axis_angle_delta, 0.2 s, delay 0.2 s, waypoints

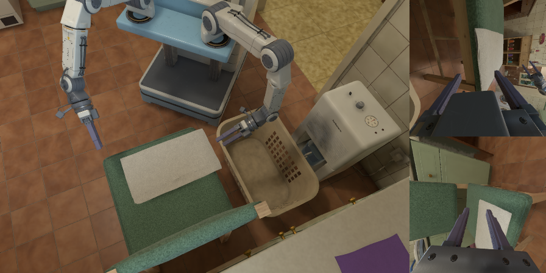R 908 -54 659, 58 58 -57, -40 -40 -82, 40. L 643 364 504, 63 -62 -47, 33 -33 88, 80. Camera 1167 431 1606, -42 -12 -90, -36 93 4

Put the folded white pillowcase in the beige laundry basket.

right position: -0.1 -0.1 -0.1
left position: 1.7 -1.5 0.0; rotation: 0.74 0.34 -0.58 0.2
